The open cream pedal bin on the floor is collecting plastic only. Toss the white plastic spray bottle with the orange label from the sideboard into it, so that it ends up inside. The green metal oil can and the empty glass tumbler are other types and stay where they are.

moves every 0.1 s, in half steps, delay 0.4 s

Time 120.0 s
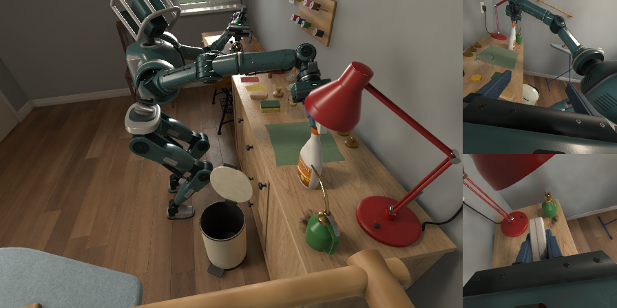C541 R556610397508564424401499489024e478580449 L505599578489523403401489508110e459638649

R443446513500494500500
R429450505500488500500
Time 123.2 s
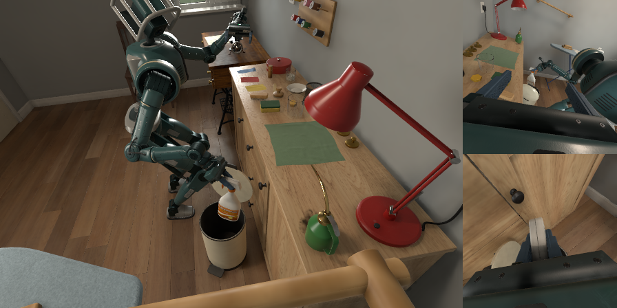C541 R489704427563575477466500406024e384673461 L505599578489523403401489508110e459638649

R481602511
R483602511
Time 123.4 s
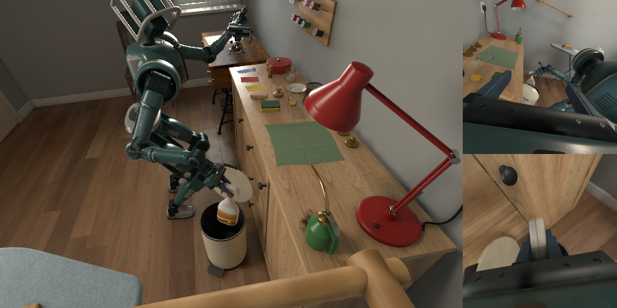C541 R486716429563574476465499406024e383675468 L505599578489523403401489508110e459638649

R482602509
R480602510
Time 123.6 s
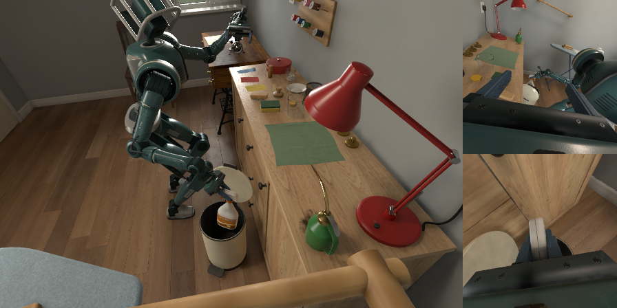C541 R485727430563574476465500406024e382676472 L505599578489523403401489508110e459638649

R484592508e533514498
R486582507
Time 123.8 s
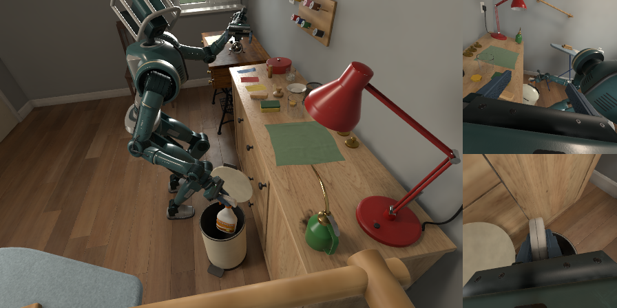C541 R483739432563574477465500406024e383677474 L505599578489523403401489508110e459638649

R488572507
R487564505501500502500
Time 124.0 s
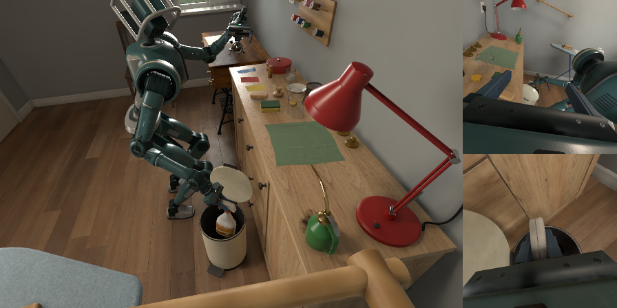C541 R481751433563574477465500406024e385678475 L505599578489523403401489508110e459638649

R491548503
R490536502
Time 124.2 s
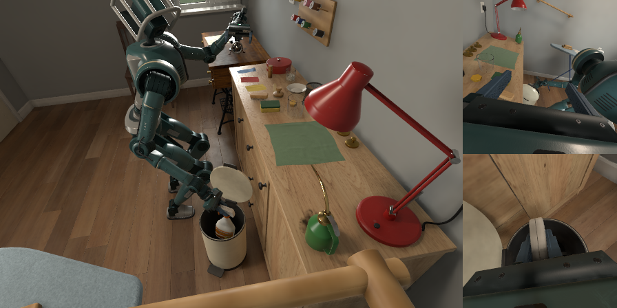C541 R479762434563574477466500406024e388679474 L505599578489523403401489508110e459638649

R494518500
hold
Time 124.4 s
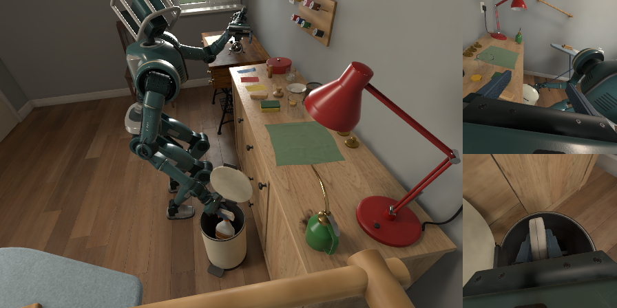C541 R477770435563574477465500406024e392680472 L505599578489523403401489508110e459638649

hold
hold
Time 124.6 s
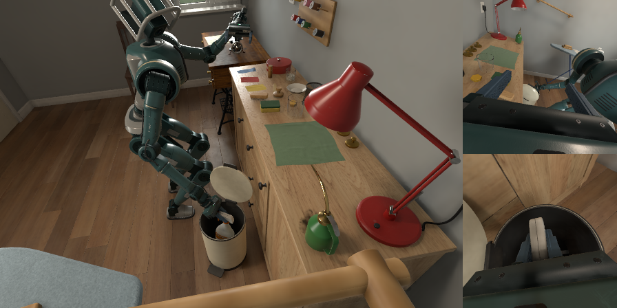C541 R477776436564573477465500406024e395680469 L505599578489523403401489508110e459638649

R500500500500500500526
hold
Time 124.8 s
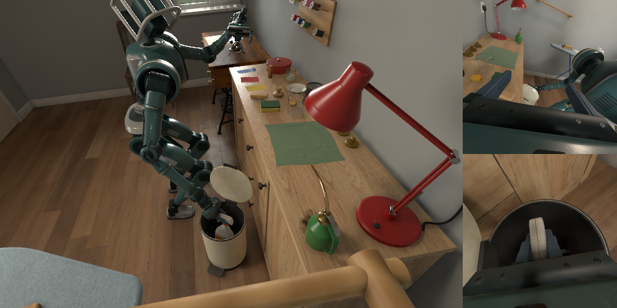C541 R476779436563574477466500406024e397681467 L505599578489523403401489508110e459638649

hold
hold
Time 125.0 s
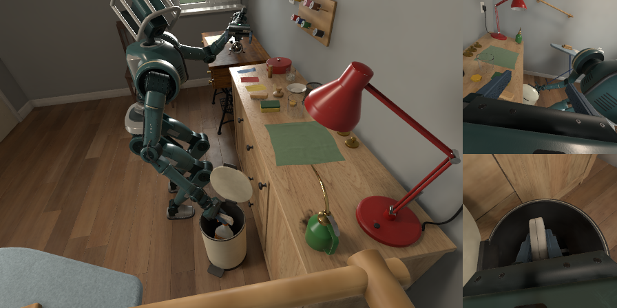C541 R476779436563574477465500406024e397681467 L505599578489523403401489508110e459638649

hold
hold
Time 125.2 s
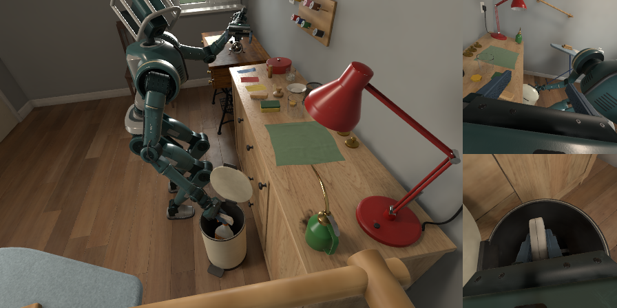C541 R476779436563574477465500406027e397681467 L505599578489523403401489508110e459638649

R498498501500500500515
R498478501
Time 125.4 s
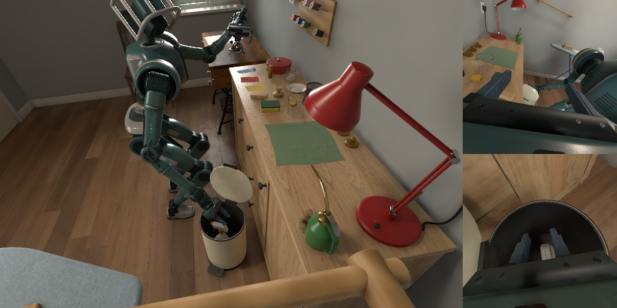C541 R476779436563574477465500406045e397681467 L505599578489523403401489508110e459638649

R501456502
R501436502
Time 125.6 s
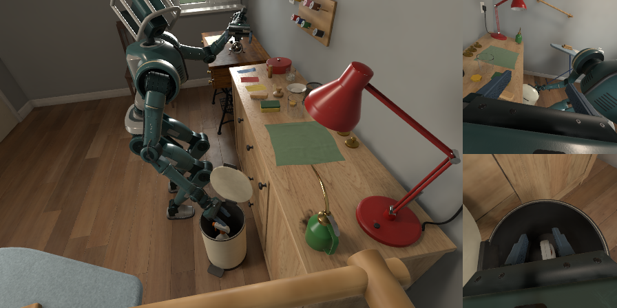C541 R476779436563574477465500406050e397681467 L505599578489523403401489508110e459638649

R501424502500500500540
R498414501500500500540e456488536
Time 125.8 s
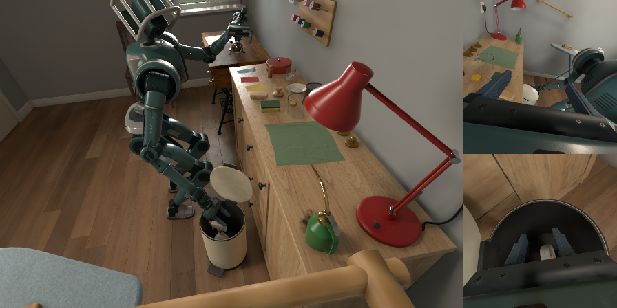C541 R476778436563574477465500406053e397681467 L505599578489523403401489508110e459638649

R498408501500500500537e457486529
R500414500e465488521
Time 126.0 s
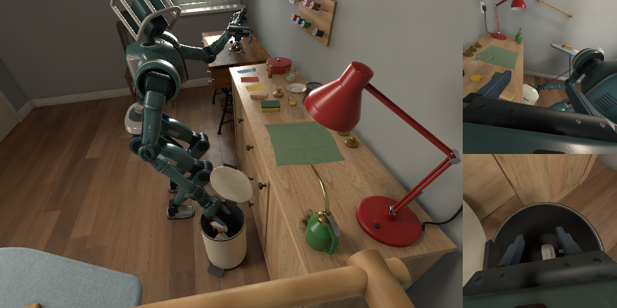C541 R476774436563574477465500406065e394680471 L505599578489523403401489508110e459638649

R501426502e474488516
R501440502500500500500e482490509
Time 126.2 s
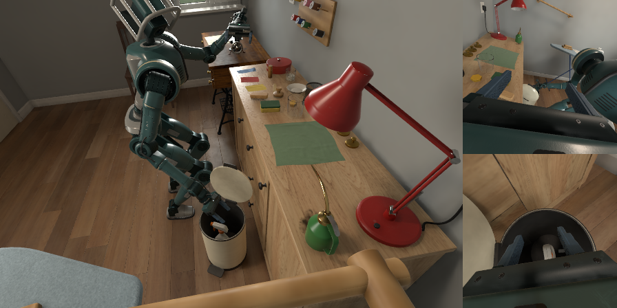C541 R476766436563574477465500406073e389680475 L505599578489523403401489508110e459638649

R500454500
R503474501
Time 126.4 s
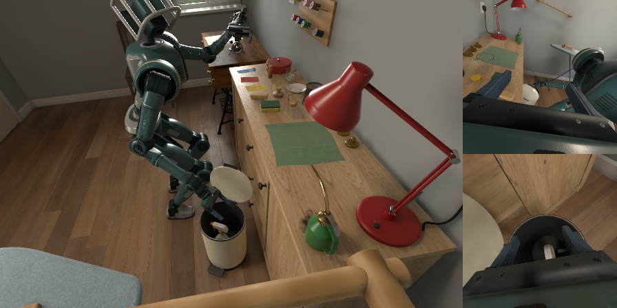C541 R476756436563574477465500406091e384678479 L505599578489523403401489508110e459638649

hold
R500500500
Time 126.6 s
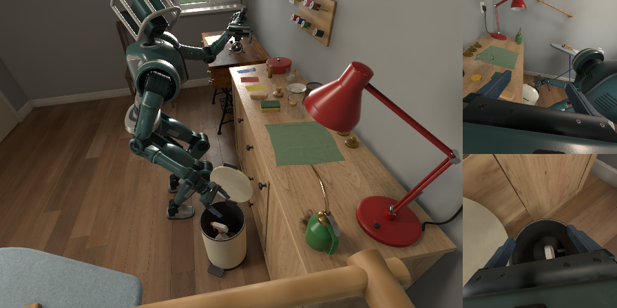C541 R476748436563574477465500406109e381677481 L505599578489523403401489508110e459638649

hold
hold
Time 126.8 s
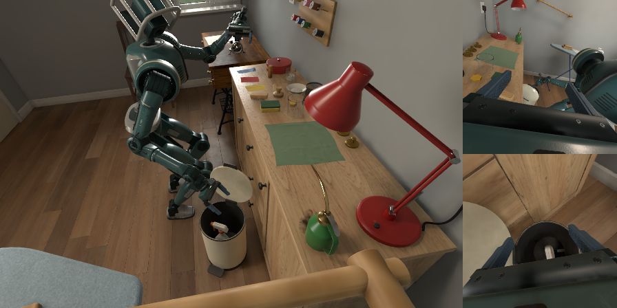C541 R476742436562575477465500406110e380676481 L505599578489523403401489508110e459638649

hold
hold
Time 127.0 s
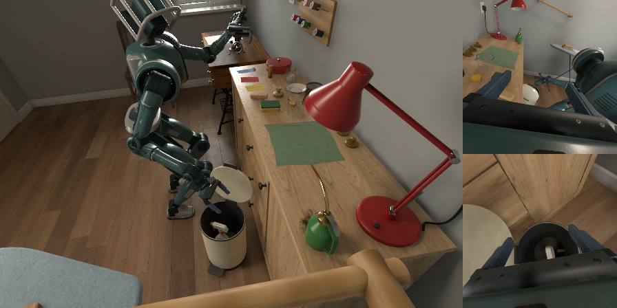C541 R476741436562575477465500406110e380676481 L505599578489523403401489508110e459638649

hold
hold
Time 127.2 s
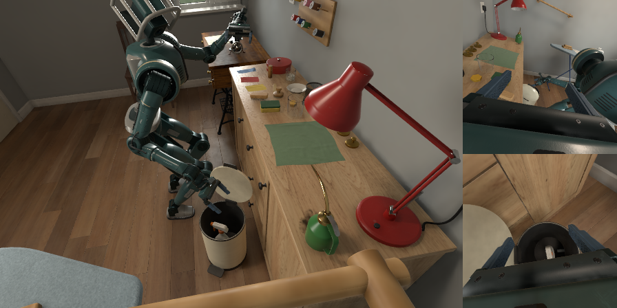C541 R476741436563574477465500406110e379676481 L505599578489523403401489508110e459638649

hold
hold
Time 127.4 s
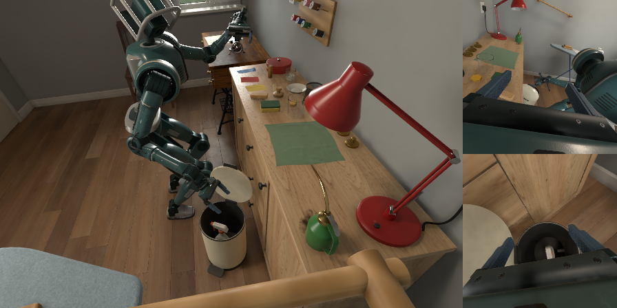C541 R476741436563574477465500406110e379676481 L505599578489523403401489508110e459638649

hold
hold
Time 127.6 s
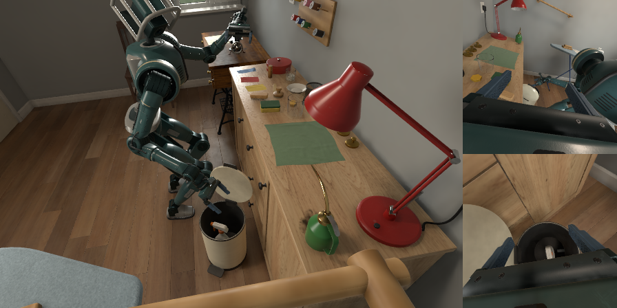C541 R476741436563574477465500406110e379676481 L505599578489523403401489508110e459638649

done
